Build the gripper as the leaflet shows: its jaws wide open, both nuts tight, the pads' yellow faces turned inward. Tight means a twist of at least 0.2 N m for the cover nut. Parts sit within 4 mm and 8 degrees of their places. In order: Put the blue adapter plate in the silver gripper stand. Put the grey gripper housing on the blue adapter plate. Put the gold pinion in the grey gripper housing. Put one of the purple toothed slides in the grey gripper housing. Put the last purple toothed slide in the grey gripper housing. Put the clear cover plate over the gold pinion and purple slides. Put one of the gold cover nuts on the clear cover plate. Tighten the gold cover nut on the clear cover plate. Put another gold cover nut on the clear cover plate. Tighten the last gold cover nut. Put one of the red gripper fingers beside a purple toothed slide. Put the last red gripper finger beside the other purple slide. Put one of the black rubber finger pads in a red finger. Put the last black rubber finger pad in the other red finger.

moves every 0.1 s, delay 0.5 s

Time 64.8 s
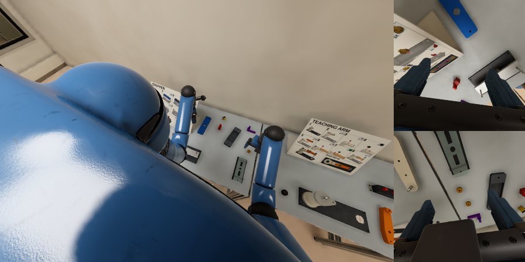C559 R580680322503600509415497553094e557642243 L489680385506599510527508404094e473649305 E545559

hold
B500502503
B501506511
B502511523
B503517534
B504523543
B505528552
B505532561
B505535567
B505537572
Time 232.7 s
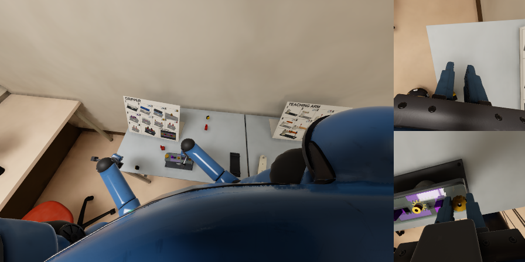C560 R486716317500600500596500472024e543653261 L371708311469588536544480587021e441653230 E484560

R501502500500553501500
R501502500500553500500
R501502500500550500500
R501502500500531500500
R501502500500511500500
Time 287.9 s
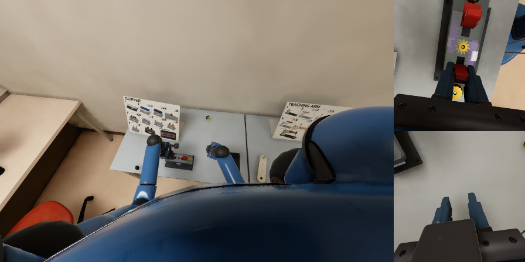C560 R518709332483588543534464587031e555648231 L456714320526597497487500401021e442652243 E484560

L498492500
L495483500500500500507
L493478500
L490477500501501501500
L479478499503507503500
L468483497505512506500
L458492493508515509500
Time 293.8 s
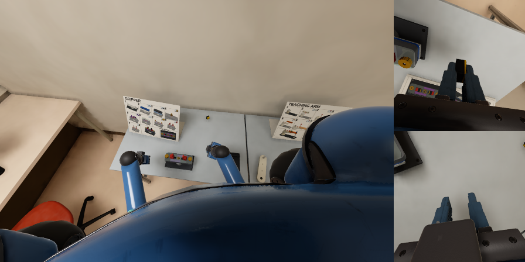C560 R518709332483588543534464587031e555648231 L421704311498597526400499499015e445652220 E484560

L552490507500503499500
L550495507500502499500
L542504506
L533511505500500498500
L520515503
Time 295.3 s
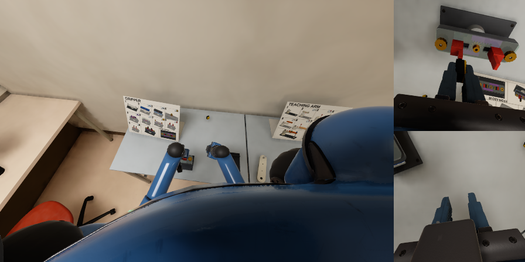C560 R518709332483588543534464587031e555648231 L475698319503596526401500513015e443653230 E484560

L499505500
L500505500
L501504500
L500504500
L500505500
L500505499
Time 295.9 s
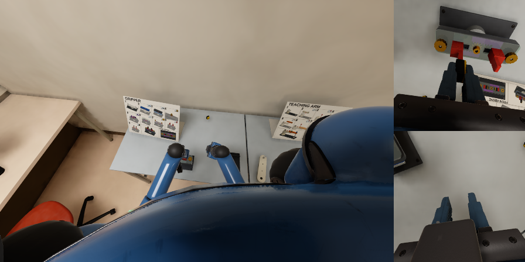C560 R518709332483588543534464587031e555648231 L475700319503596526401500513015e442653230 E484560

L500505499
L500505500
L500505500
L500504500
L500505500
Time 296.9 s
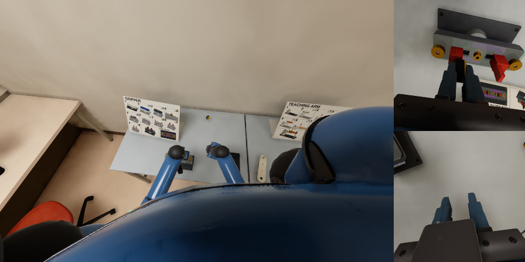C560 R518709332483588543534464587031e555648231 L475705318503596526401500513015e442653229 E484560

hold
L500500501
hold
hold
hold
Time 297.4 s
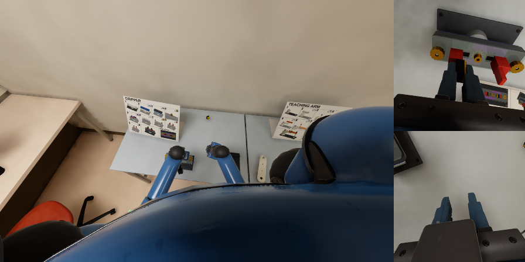C560 R518709332483588543534464587031e555648232 L475707319503596527401500513015e442653230 E484560

L500500499500500500514
L500500500500500500510
L500500500
hold
hold
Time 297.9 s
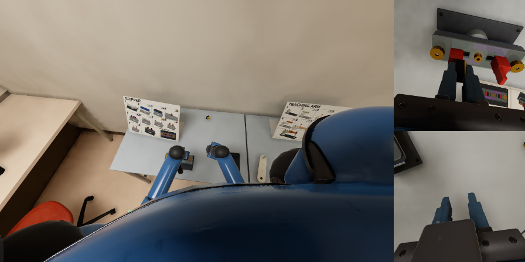C560 R518709332483588543534464587031e555648231 L475707319503596526401500513015e442653230 E484560

hold
hold
hold
R502498505500503501500 L499492497
R504496510499507502500 L499484494
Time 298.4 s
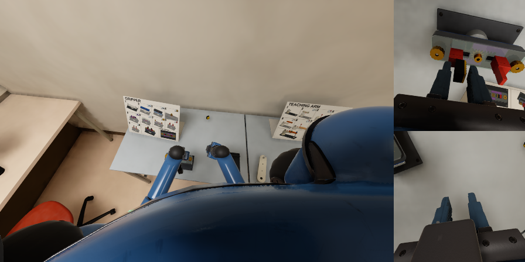C560 R518709332483588543534464587031e555648231 L475707319503596526401500513025e442653230 E484560

R505493516499510503500 L498478493500499500500
R506491521499512504500 L495474492500498500500
R508488527498514505500 L484473490501496501500
R510486532498516505500 L471475487501493501500
R511485536498517505500 L460481486502490501500
R512484538499517505500 L452488487504487501500
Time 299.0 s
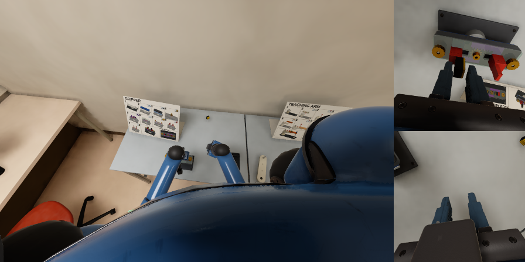C560 R519707335484588544541465584031e554649233 L475702317503596526401500512025e442653229 E484560

R512483540499517505500 L449493487505484501500
R513483540499517505500 L448497488505483501500
R513483540500516505500 L449499489505483500500
R512484538500515505500 L452500490505483499500
R510486532500513504500 L455501491505482499500
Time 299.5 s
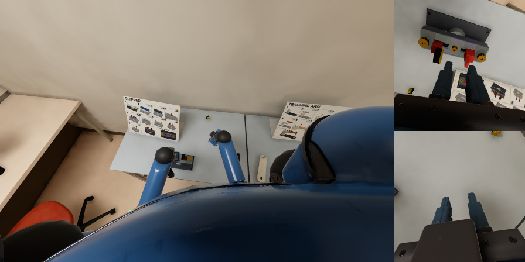C560 R525700352488588545567473570031e549652245 L460689310498596529400498499025e439652220 E484560

R509488526500511503500 L457502492506482499500
R506491519500508502500 L459502492506483499500
R504494511500506502500 L462501492506484498500
R502498505 L468501493505486498500
L474501495504488498500
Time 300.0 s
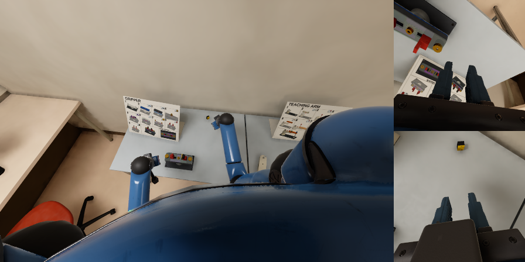C560 R531691374494588547587482546031e545652266 L433688304489593536405501468025e442650206 E484560

L481501497503491499500
L487501497502494499500
L493501498
hold
hold
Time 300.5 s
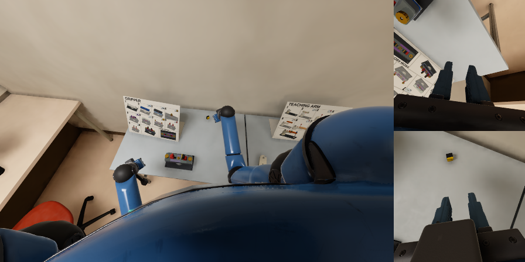C560 R534688381496588547592485536031e544651275 L413689300482589541419510442025e452648202 E484560

hold
R500501500 L500501500
R500506500e500507500 L500507500e500507500
R500514500e500515500 L500514500e500515500
R500521500e500520500 L500520500e500520499
R500526500e500521499 L500525500e500520499
R500525500e500521499 L500525500e500520499
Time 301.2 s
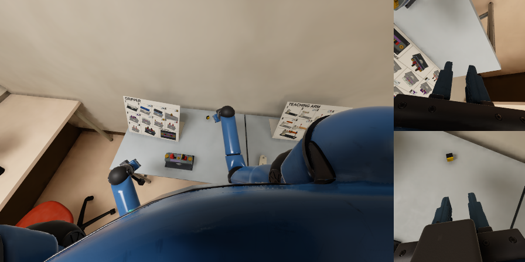C560 R534688381496588547592485536031e544651275 L408689299480589542424513437025e454648203 E484560

R500520500e500520500 L500520500e500520499
R500517500e500520501 L500518500e500520500
R500518500e500520500 L500519500e500520500
R500519500e500520500 L500519500e500520500
R500520500e500520500 L500520500e500520499
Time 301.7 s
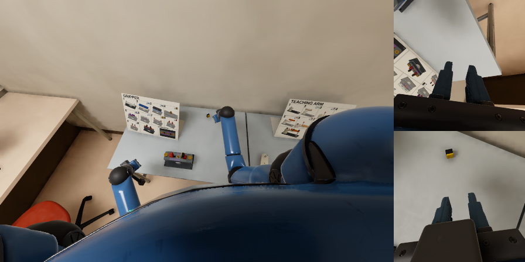C560 R534690381496588547592485536031e544651275 L408691299480589542424513437025e454648203 E484560

R500519500e500520500 L500519500e500520500
R500514500e500520501 L500514500e500520500
R500506500e500513501 L500506500e499514500
hold
hold
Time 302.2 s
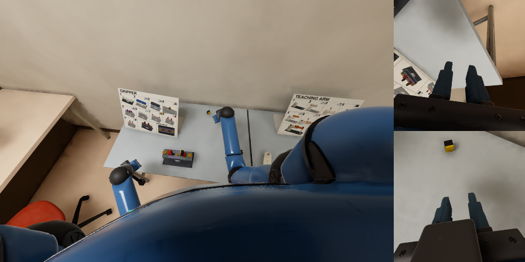C560 R534690381496588547592485536031e544652275 L408691299480589542424513437025e454649203 E484560

hold
L500501500
R500501500500500500513
R498500506500500501500
R495498514501500503500
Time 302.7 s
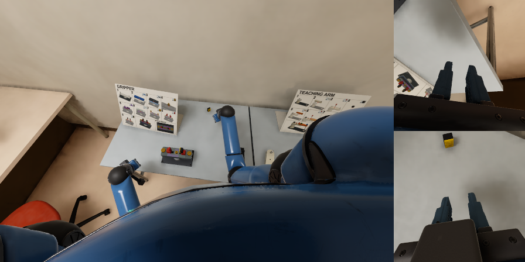C560 R534688381496588547592485536031e544651275 L408689299480589542424513437025e454648203 E484560

R492497523502499506500
R489496531502499507500
R487499535502500507500
R486502538503500508500
R487507534502500507500
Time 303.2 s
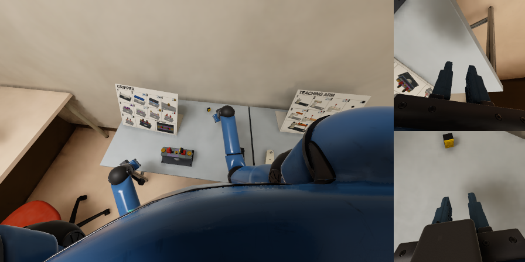C560 R533688383495588548592486536033e544651278 L408689299480589542424513437025e454648204 E484560

R490511527501500505500
R493513518501500503500
R495512511
R497508506
R499503502
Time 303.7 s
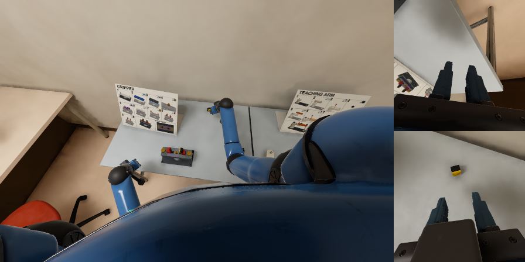C560 R527688399484585551593496536044e543647290 L408689299480589542424513437025e454648203 E484560

hold
hold
R499505504500499500500
R497512508501498500500
R497516510501497500500
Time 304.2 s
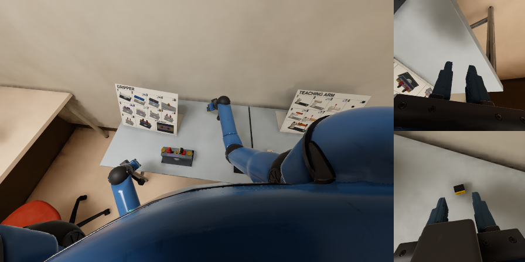C560 R524694409480583552593500536044e542643299 L408689299480589542424513437025e454648203 E484560

R496517510500496500500
R496516510500497500500
R496515509
R496512507
R497508505
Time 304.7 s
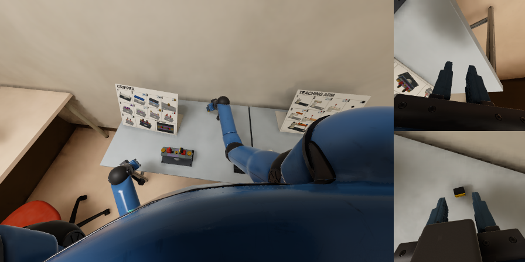C560 R523696411479583552593500537044e542642301 L408689299480589542424513437025e454648204 E484560

hold
R500501500
R501500500500500500460
R501499500500500500460
R500499500500500500460
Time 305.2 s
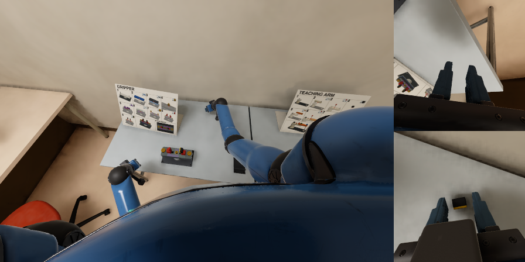C560 R521705416477583551591500541044e541637309 L408689299480589542424513437025e454648203 E484560

hold
R500500500500500500463
hold
hold
hold
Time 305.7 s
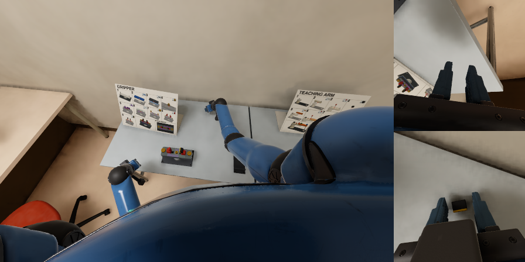C560 R521706417477583551591500541044e541636310 L408689299480589542424513437025e454648204 E484560

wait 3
R500490500
R499479499
R497473495500498499500
R494470490500496499500
R487469481499493499500
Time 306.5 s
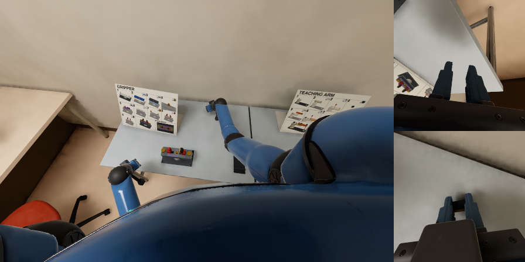C560 R521706417477583551591500541021e541636310 L408689299480589542424513437025e454648204 E484560

R480470471498491498500
R474474463498490498500
R471477459498489499500
R470479457497488500500
R470481456497487500500
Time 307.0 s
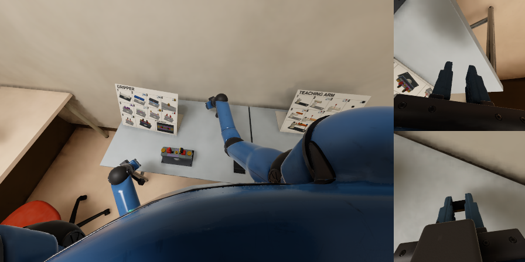C560 R519693414476583550589499545021e541639306 L408689299480589542424513437025e454648203 E484560

R470483456497487500500
R469484456498487500500
R469485455498486500500
R468485454498486501500
R468486455499486501500
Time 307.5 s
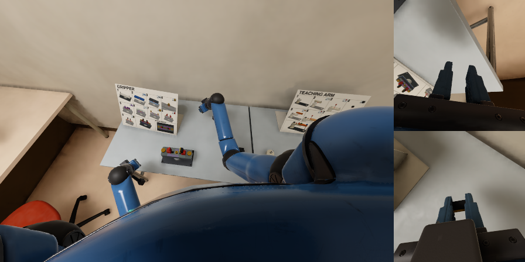C560 R504679392469585541578499562021e539646293 L408689299480589542424513437025e454648204 E484560

R468487454500485501500
R469488454500485501500
R468489454500485501500
R468491454500484502500
R468492454501484502500
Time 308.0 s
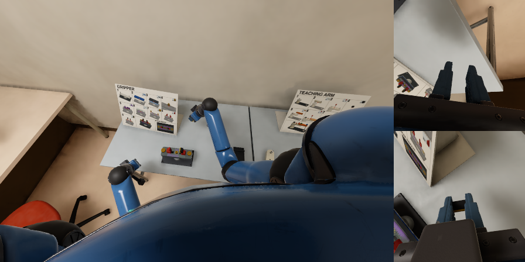C560 R487670367460586530561501580021e537649281 L408689299480589542424513437025e454648204 E484560

R468495454501484503500
R470498456501485503500
R475505463501488503500
R480511471501492503500
R487515482500496502500
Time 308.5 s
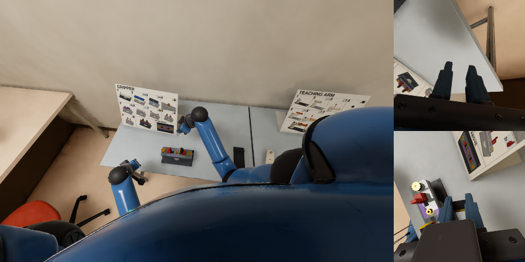C560 R470664342451585519536500593021e537651272 L408689299480589542424513437025e454648204 E484560

R494514491499498501500
R498509497
hold
R500500500
hold
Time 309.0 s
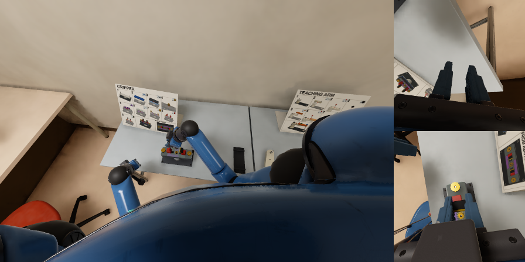C560 R456667322444583509515499599021e540652264 L408689299480589542424513437025e454648204 E484560

hold
R500501499500499500500
R501503499500498500500
R501504500
R500505500
R500505500
R500505500
R500505500
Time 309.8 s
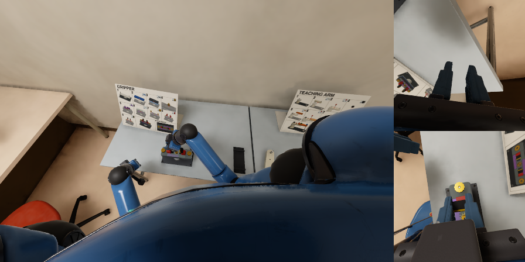C560 R456670321444582508514500599021e540652264 L408689299480589542424513437025e454648204 E484560

R500505499
R500505499
R501505500
R501505500
R500504500
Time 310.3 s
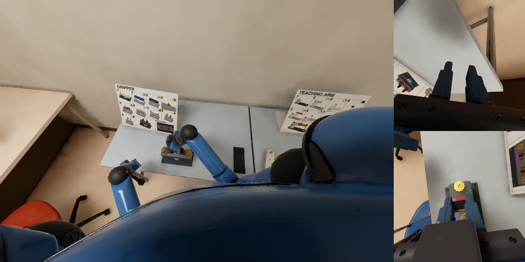C560 R456673321444582507512500599021e541652263 L408689299480589542424513437025e454648204 E484560

R500504500
R500505500
R500505500
R500505500
R500505500
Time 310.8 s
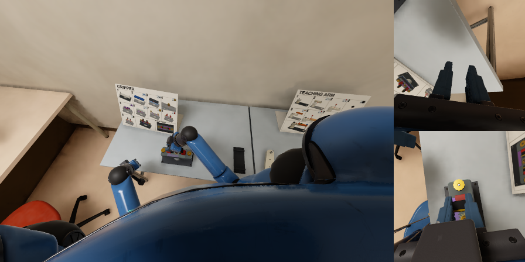C560 R456676320444582507512500599021e542653262 L408689299480589542424513437025e454648204 E484560

R500504500
R500503500
R500503500500500500500
hold
hold
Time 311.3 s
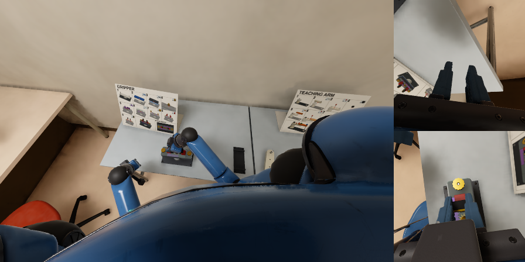C560 R456678320444583507512500599021e543653261 L408689299480589542424513437025e454648204 E484560

R500500501500500500500
hold
hold
hold
R500500500500500500514
R500500500500500500510
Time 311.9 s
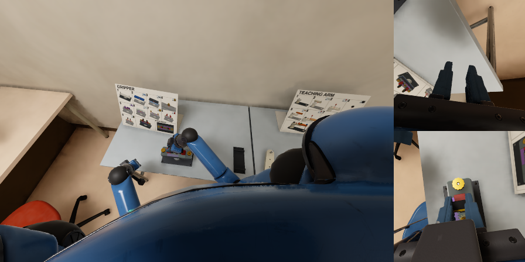C560 R456679321443582507512500599021e543653261 L408689299480589542424513437025e454648204 E484560

hold
hold
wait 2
R505493499
R511486498500500500540
R515482497500500499540
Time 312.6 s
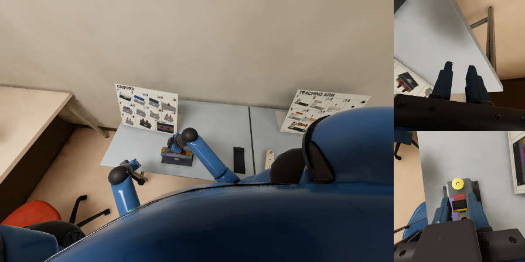C560 R456679321443582507512500599031e543653261 L408689299480589542424513437025e454648204 E484560

R518480496501499499540
R525483493504498496540
R532487489508496493540
R535496486510495490540
R535504485511495489528
R532509485512495488500
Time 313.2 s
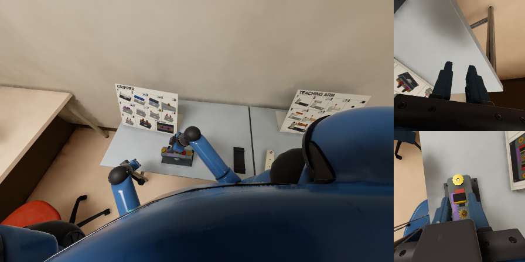C560 R460674320444582507512500599031e544653260 L408689299480589542424513437025e454648204 E484560

R528510487511494489500
R523508490509494490500
R518507492507495492500
R512506494505496494500
R508504496504497496500
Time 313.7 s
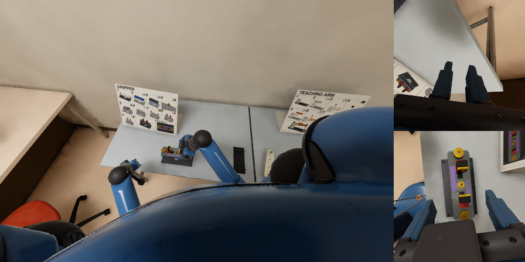C560 R477669314455588516504484599094e552652251 L408689299480589542424513437025e454648204 E484560

R504501498502498498500
R502500499
hold
hold
hold
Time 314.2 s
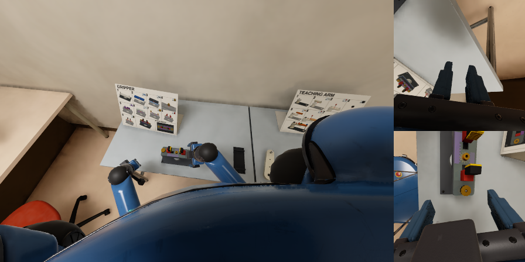C560 R489674308467591527490468594093e563650243 L408689299480589542424513437025e454648204 E484560

hold
hold
hold
hold
hold
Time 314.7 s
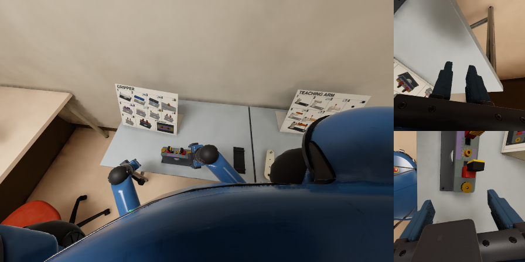C560 R490674308469591528488467594093e564649242 L408689299480589542424513437025e454648204 E484560

hold
hold
hold
hold
hold
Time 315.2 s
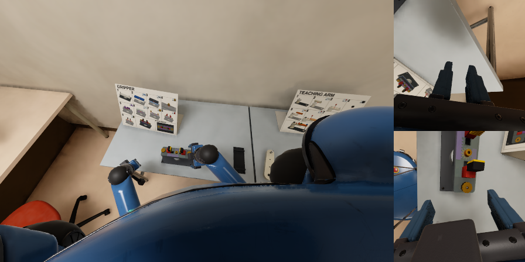C560 R490674308469591528488467594093e564649242 L408689299480589542424513437025e454648204 E484560

done
